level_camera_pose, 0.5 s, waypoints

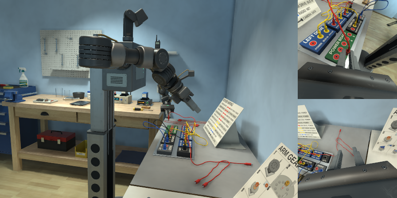R 205 183 880, 69 70 16, 23 -1 -97, 32. L 171 411 1634, 4 53 -85, -100 -1 -5, 11. Base. Camera 513, 1 16 99, 100 -3 0
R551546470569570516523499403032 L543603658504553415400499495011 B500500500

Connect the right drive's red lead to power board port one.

L550611657505553415400500494000
